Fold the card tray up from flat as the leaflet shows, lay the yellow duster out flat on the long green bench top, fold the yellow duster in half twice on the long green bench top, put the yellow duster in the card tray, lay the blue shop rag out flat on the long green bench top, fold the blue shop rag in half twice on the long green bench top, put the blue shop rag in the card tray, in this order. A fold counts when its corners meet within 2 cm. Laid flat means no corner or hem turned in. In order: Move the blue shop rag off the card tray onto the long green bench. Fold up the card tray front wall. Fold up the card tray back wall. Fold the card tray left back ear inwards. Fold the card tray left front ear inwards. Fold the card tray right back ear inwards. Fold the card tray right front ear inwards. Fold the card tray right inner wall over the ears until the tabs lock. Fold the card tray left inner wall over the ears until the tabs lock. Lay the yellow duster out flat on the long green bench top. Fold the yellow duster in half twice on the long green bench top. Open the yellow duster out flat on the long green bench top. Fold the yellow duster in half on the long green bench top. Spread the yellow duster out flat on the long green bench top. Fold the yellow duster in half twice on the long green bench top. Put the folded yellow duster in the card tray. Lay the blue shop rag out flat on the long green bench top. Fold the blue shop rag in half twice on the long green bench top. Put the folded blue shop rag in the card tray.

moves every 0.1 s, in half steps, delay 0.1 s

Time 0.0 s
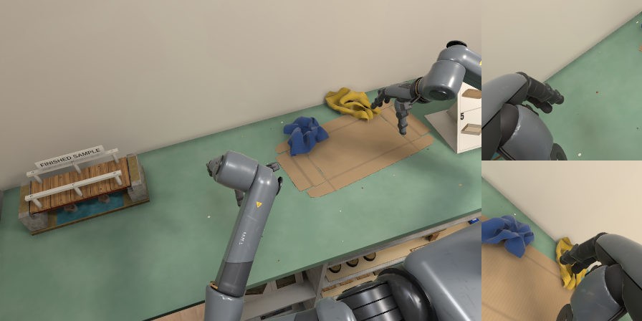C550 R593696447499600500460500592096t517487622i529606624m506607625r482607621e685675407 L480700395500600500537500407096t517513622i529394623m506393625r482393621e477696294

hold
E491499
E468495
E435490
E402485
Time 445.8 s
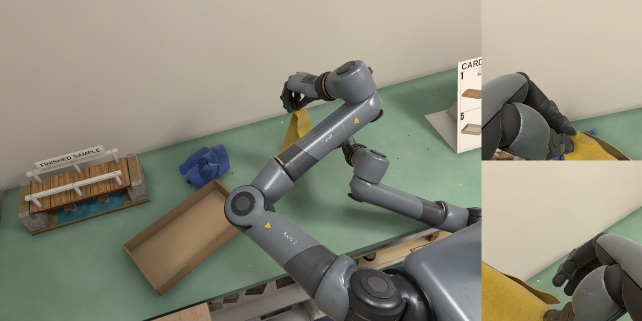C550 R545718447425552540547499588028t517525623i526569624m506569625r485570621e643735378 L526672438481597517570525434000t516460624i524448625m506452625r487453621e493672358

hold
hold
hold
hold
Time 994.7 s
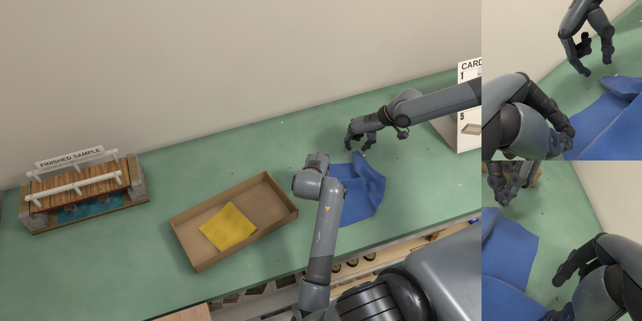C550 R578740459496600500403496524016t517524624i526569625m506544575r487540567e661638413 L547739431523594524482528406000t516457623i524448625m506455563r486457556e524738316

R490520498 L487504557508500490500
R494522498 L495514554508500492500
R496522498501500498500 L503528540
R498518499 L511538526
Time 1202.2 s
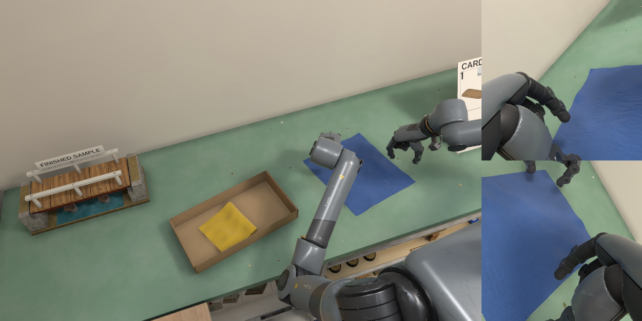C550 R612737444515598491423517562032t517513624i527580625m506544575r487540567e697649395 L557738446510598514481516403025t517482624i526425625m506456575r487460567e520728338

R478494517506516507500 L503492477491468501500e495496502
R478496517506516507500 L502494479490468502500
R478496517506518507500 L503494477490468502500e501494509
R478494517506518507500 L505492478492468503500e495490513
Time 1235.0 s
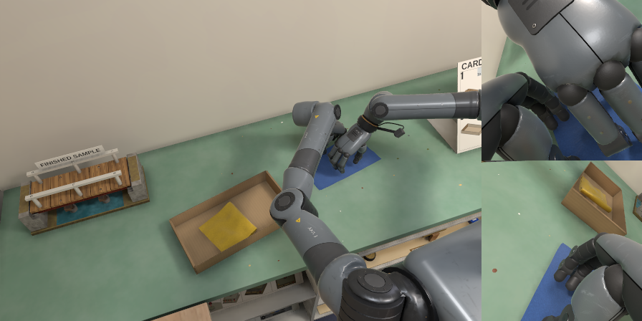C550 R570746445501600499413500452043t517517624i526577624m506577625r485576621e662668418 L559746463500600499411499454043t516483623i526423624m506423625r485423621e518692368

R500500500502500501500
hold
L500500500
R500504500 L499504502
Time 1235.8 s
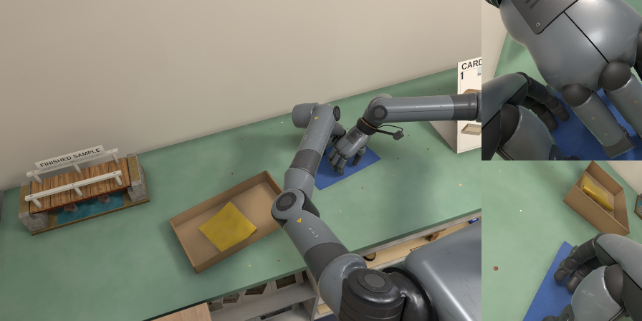C550 R570748445501600499413501451043t517517624i526577624m506577625r485576621e662669418 L559747464500600499412499453043t516483623i526423624m506423625r485423621e519693368

hold
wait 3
R500502500 L500502500
R501506498 L500508500
R501512498 L500512500
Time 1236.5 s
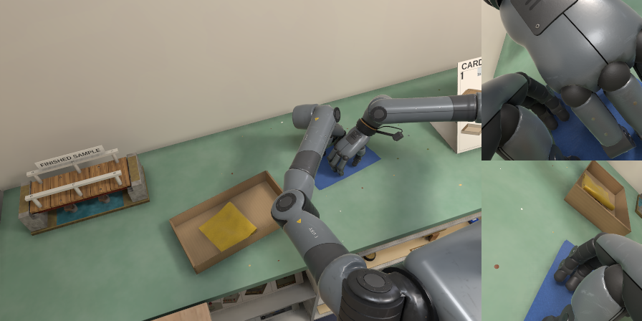C550 R569748445501600500413501452043t517517624i526577624m506577625r485576621e662670418 L559748464499600500412499453043t516483623i526423624m506423625r485423621e519693368

R500514500 L500514500
R500512500 L500512500
R500512500 L498514499
L498512499
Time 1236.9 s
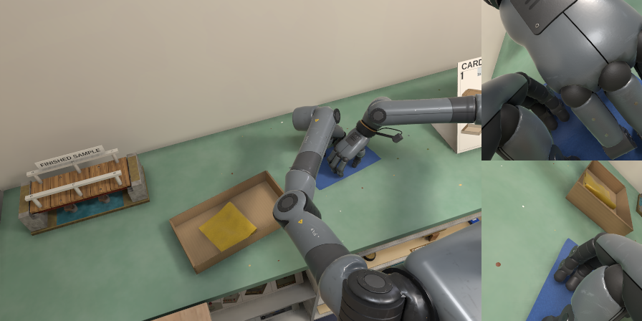C550 R569750445501600500413501452043t517517624i526576624m506576625r485576621e662671418 L559750464500600501412500453043t516483623i526424624m506424624r485423621e520694368

Ri500500501
R502510501t499500500 Li500499501
Lt501500501
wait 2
Ri500501500
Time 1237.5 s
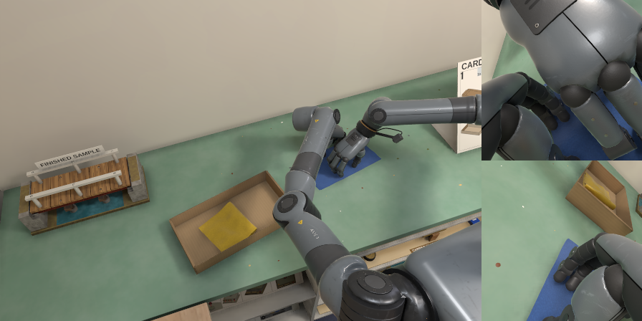C550 R569750444500600500412500452043t517517624i526576625m506576625r485576621e662671418 L559750464500600501412500453042t516483624i526424625m506423625r485423621e519694368

L497512501t502501500
R502510501498500499500
Rm500501500 L498510499
Ri500501500 Li500498500
hold
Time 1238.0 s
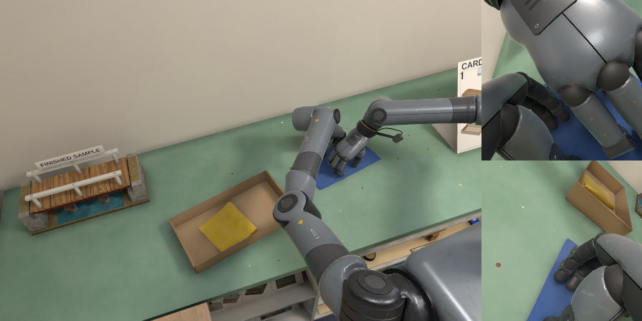C550 R570750445500600499412500452043t517517624i526576625m506577625r485576621e662671418 L559749463500600501411500453043t517483624i526424625m506423625r485423621e519694368

hold
Rt500505500i500495500m500495500r500495500 Lt500495500i500505500m500505500r501506500
R500508500
Rm500495500r500495500 Lt499495500m500505500r501506500
Rt500505500i500495500m500495500r500495500 L497512501t500495500i499505500m500505500r501506500
R500510500i500495500m500495500r500495500 Lt500495500i500505500m500505500r501506500
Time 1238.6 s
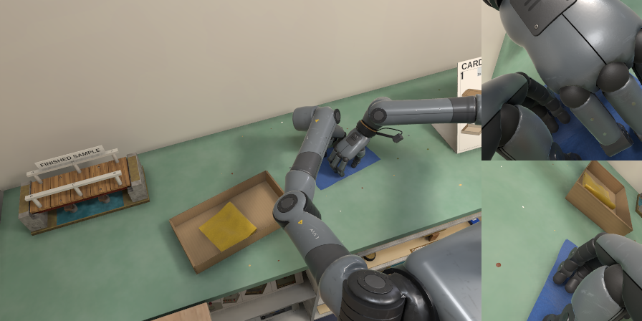C550 R570750445500600499412500452036t516520624i526573625m506572625r485572621e662671418 L559749463500600501411500453036t517480624i526427625m506428625r485429621e519694368

Rt500505500i500495500m500495500r500495500 L497510501t500494500i499505500m500505500r501506500
Rt501505500i499495500m500495500r500495500 Lt500494500i499506500m500505500r501506499
Rt501506500i499494500m500495500r500495500 Lt500494500i499506500m500505500r501506499
Rt501506500i499494500m500495500r500495500 Lt500494500i499506500m500505500r501506500
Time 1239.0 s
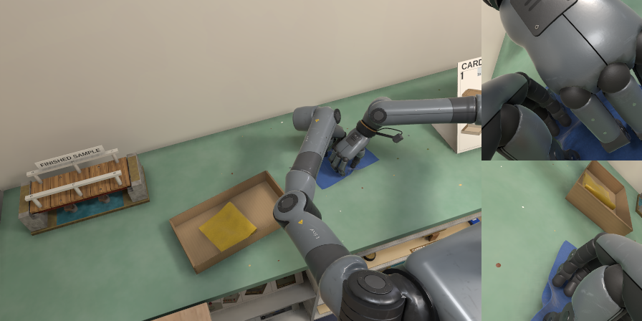C550 R569750444500600500412500452029t516522624i525569625m506567625r486566621e662671418 L559749463500600501411500453026t516475624i525432625m506434625r486436621e520694368

Rt501507500i499493500m500495500r500495500 Lt500493500i499506500m500505500
R502508501t500507499i499493499m500495500r500495500 Lt500493500i499506500m500505500r500505500
Rt500503499i499492499m500495500r500495500 Lt501492500i499507500m500505500r501506500
R500510500i499492499m500495500r500495500 Lt501492499i499507499m500505500
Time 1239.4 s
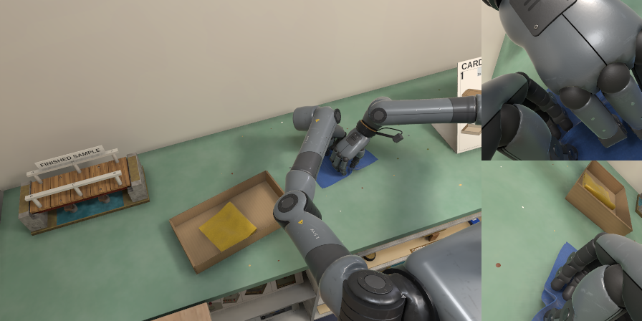C550 R570750445500600500412500452019t516526624i525563625m506560625r486560621e662671418 L559749463500600501411500453014t516469624i525439625m506440625r486442621e520694368

Rm500495500r500495500 Lt501492499i499507499m500505500r500505500
Ri499494500m500495500r500495500 Lt500492499i499507500m500506500r501506500
Ri499493500m500495500r500495500 Lm500506500
Ri499493499m500495500r500495500 Lt500493500i499507499m500506500
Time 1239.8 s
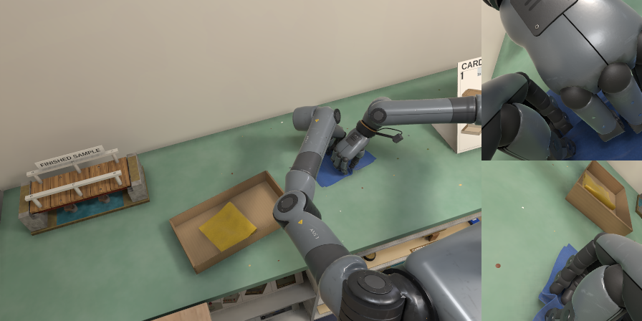C550 R569750444500600499412500452013t516527623i524557625m506554625r487554621e662671418 L559749463500600501411500453001t517463624i524446625m506445625r487449621e520694368

Ri499491498m500495500r500495500 Lt500496499i500504499m500502499
Rt501506499i500494498m500499499 Lt501488496i499508497m500504498
Rt502513498i499492498m500499499 Lt502481494i499512496m500506497
Rt503518496i499491496m500497498 Lt502477492i499514495m500508497
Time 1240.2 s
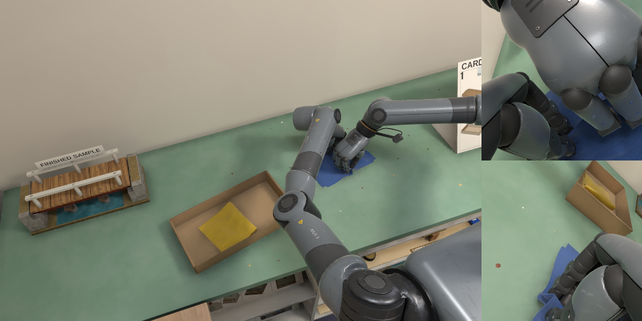C550 R569750444500600499412500452006t516527623i524550625m506549625r487549621e662671418 L559749463499600501411500454000t516463625i524447626m506447626r487452621e520694368

Rt503518495i499491496m500496498
R500508500t503514496
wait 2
R500504500t502514496m500496498 L496510500
R500502500 L496506500
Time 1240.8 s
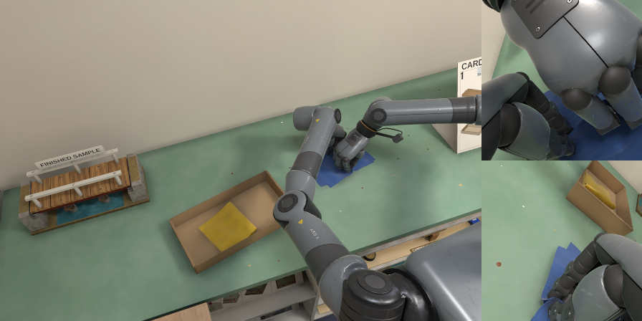C550 R570750445500600500412500452000t516534623i524548624m506549624r487548621e662671418 L559749463499600501411500454000t516463625i524448625m506448626r487452621e520694368

R500498500 L496502500
R500492500 L496496500
R498488499m500495498 L496490500
R498486499 L498486499
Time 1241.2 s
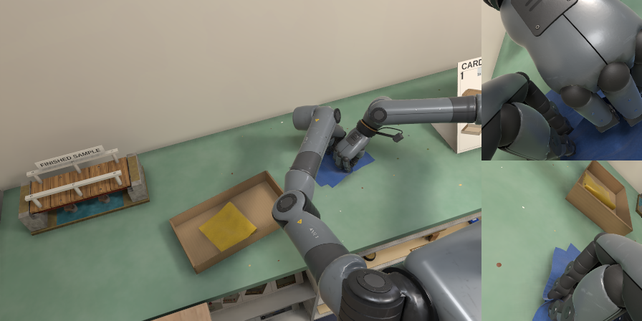C550 R570749445501600499412500452000t516535623i524548624m506549624r487548621e662671418 L559749463499600500411499453000t516463625i524448625m506448626r487452621e519694368

R500486500 L500484500
R500484500i499491496 L502484501
R501484498 L500484500
R501486498 L500484500
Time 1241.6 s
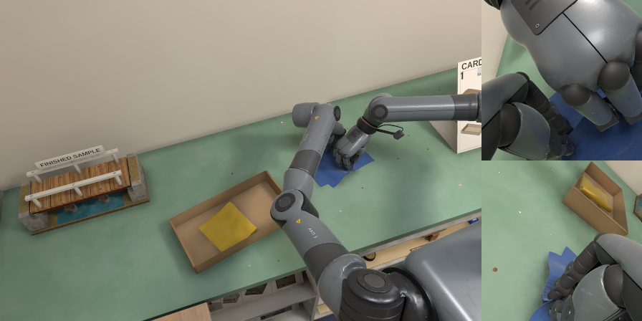C550 R569746445500600499412500452000t516534623i524548624m506548624r487548621e663670418 L559746464499600500412499453000t516463625i524448625m506448626r487452621e518693368

R500486500 L500486500
R500488500 L500488500
R500490500 L500490500
R500492500 L500492500
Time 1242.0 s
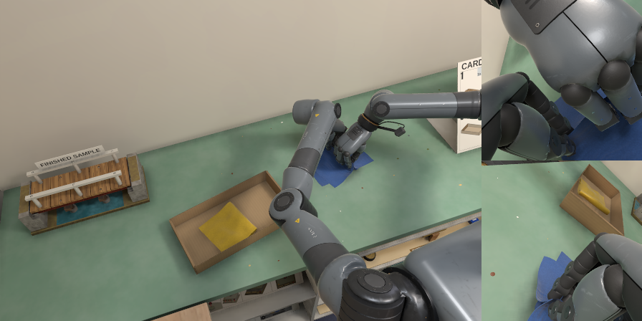C550 R570743444501600499412500452000t516535623i524548624m506548624r487548621e663668418 L559743464499600500412499453000t516463625i524448625m506448626r487452621e517692368

hold
hold
hold
Rt502510497i500494498m500499499r500503500
Rt501499499i501508501m500511501r499511501
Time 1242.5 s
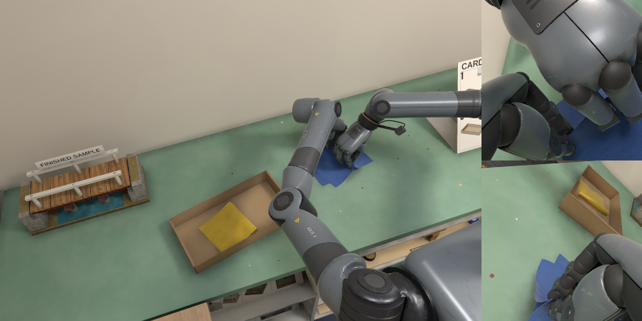C550 R570742445501600499412500452000t516535623i524548624m506548624r487548621e664668418 L559742464499600500412499453000t516463625i524448625m506448626r487452621e517692368

Rt501486501i502526503m500522501r498522502
Rt501481501i502526501m500526501r498522500
Ri502523498m500518500
Rm500511500r499509498
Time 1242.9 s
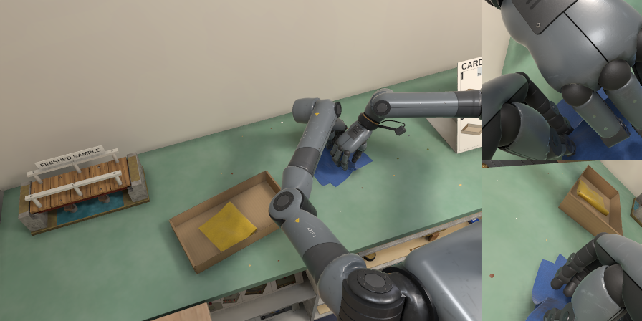C550 R570742445501600499412500452032t517521623i526570626m506571625r485569622e664668418 L559742464499600500412499453000t516463625i524448625m506448626r487452621e517692368

Rr499507499
hold
hold
hold
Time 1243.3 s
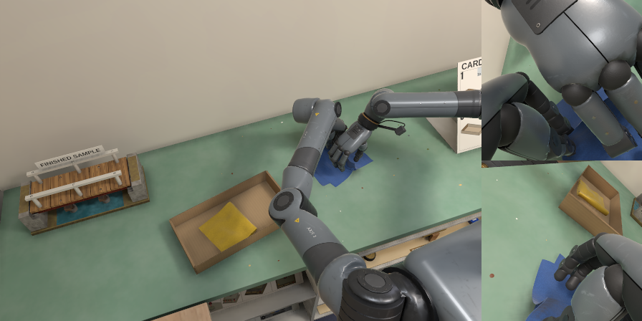C550 R570742445501600499412500452045t517516623i526578624m506578625r485577621e664668418 L559742464499600500412499453000t516463625i524448625m506448626r487452621e517692368

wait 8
R499482497504498500500
R498466495508498501500
R498472495
R500492496502500501500
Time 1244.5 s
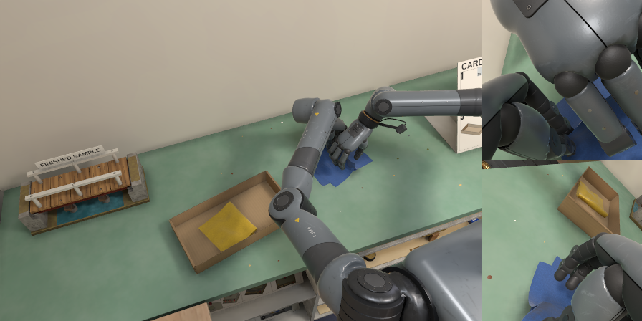C550 R569739444500600502413501451045t517516623i526578624m506578625r485578621e665666418 L559742464499600500412499453000t516463625i524448625m506448626r487452621e517692368

hold
hold
hold
hold
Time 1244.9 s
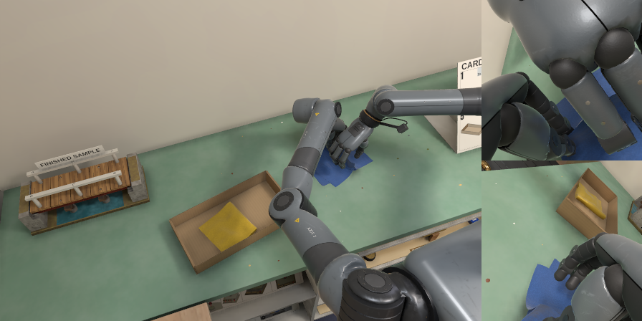C550 R569738444500600503413501451045t517516623i526578624m506578625r485578621e665665417 L559742464499600500412499453000t516463625i524448625m506448626r487452621e517692368

R494496493508498497500t500503500i500498500m500497499r500498500
R489494485517496496500t500509500i499493500m500491499r501492500e497478501
R480492474524496495500t500512500i499489500m500488500r501488500
R476494469528494494500t500511500i499489500m500489500r501488500
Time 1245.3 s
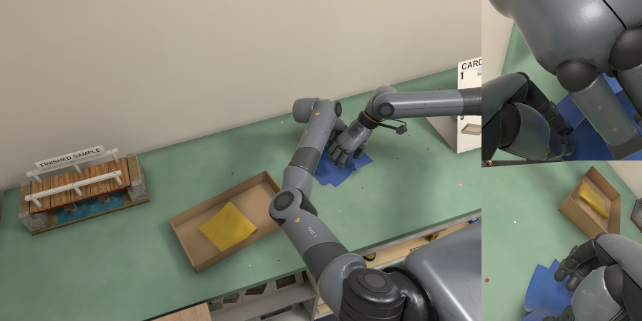C550 R568737443501600509414506450040t517519623i526576624m506575624r485575621e665663417 L559742464499600500412499453000t516463625i524448625m506448626r487452621e517692368

R475498466531494493500t500510500i499489500m500490500r501490500
R476502469530494495500t500502500i500496500m500495500r500495500
R478516474523494497500t500502500i500496500m500496500r500496500e481490503
R484530480513496499500i500499500m500501500
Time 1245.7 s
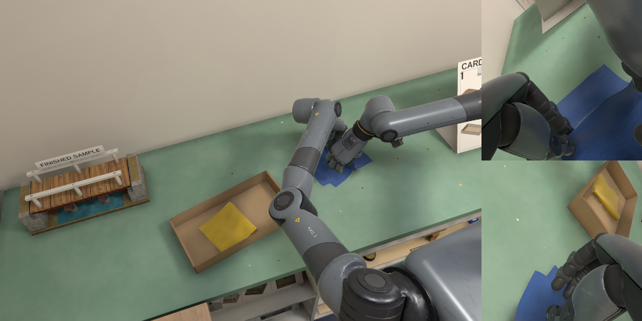C550 R563736437505595530416521449015t517531623i525563624m506562624r486562621e663658418 L559742464499600500412499453000t516463625i524448625m506448626r487452621e517691368

R492536488t500503499i500498500m500499500r500499500
R494536493t500501500 Li499513495
R497528497t500502500m500499500
R497520497t501507498i500496499m500498499
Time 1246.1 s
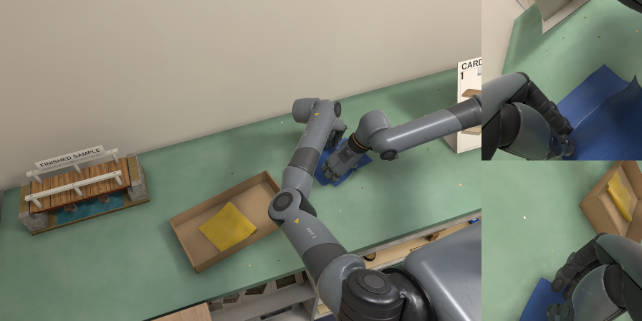C550 R561743434505593536417524449012t517532623i525561624m506561624r486560621e660661419 L559742464499600500412499453000t516463625i524448625m506448626r487452621e517692368

R499510497t500500501i500501500m500499500
Rt500505499i500497500m500498500
Rt499498501i500501501m500501501
Rt500503499i500498500m500499500
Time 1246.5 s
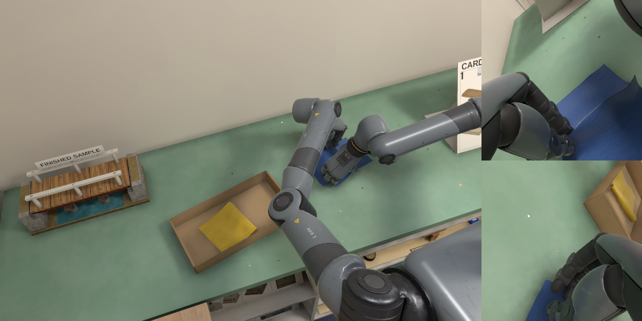C550 R560746434505593536417524449009t517534623i525560624m506559624r486560621e659662419 L559742464499600500412499453000t516463625i524448625m506448626r487452621e517692368

Rt500498501i500501500m500501500
R501504503
R501508503
R499510502
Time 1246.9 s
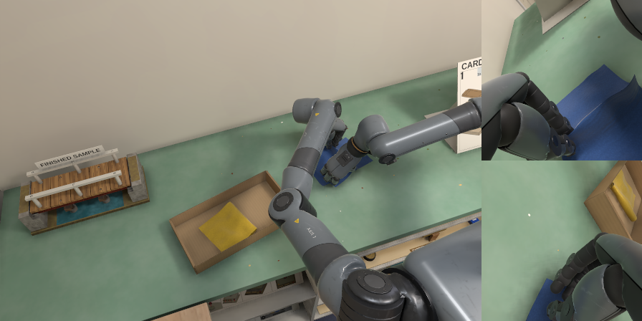C550 R560747434505593536417524449009t517534624i525560624m506560624r486560621e659662419 L559742464499600500412499453000t516463625i524448625m506448626r487452621e517692368

R500508500
R500506500
R501504498
R500504500
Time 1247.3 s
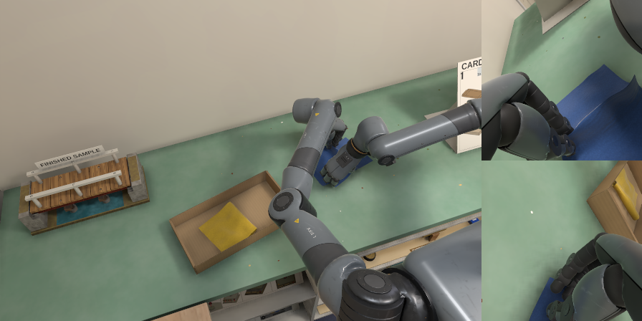C550 R560748434505593536417524449010t517534624i525560624m506560624r486560621e659663419 L559742464499600500412499453000t516462625i524448625m506448626r487452621e517692368

hold
R498502499
hold
R501502498
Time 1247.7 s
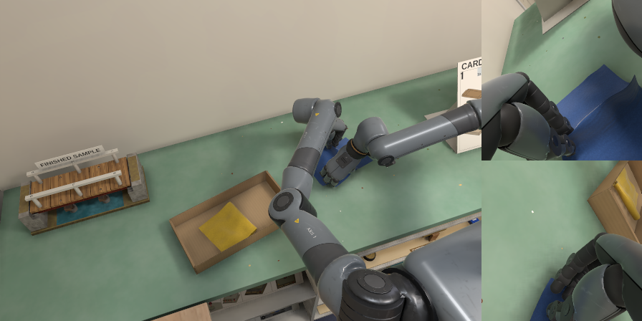C550 R560749434505593536417524449009t517534624i525559624m506560624r486560621e659664419 L559742464499600500412499453000t516462625i524448625m506448626r487452621e517692368

R501504498
R500500500i500501501
hold
Ri500502501
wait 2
Ri500503501
hold
R498500499
R496500500i500503500
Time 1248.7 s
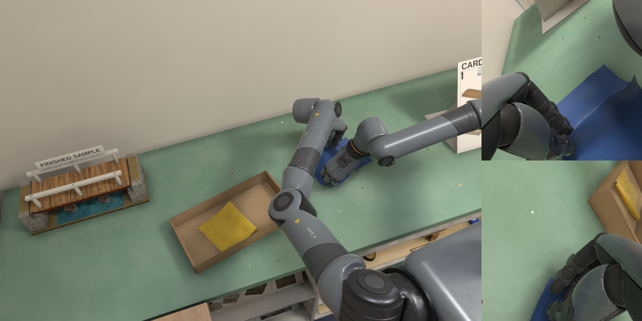C550 R560749434505593536417524449009t517534624i525559625m506560624r486560621e659664419 L559742464499600500412499453000t516462625i524448625m506448626r487452621e517692368

R492502499
R491502501
R489500500
R488500502
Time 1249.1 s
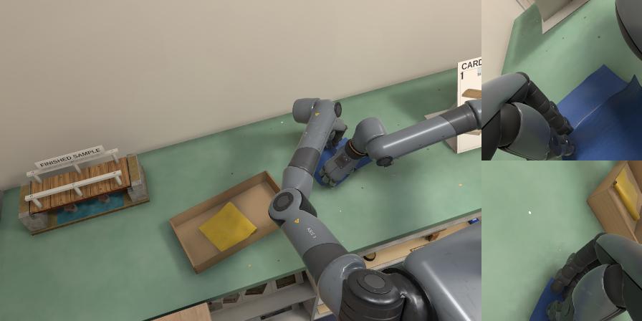C550 R559749434505593536417524449010t517534624i525560624m506560624r486560621e657664419 L559742464499600500412499453000t516462625i524448625m506448626r487452621e517692368

R488500502
R489500500i500502501
R489500500
R488500502
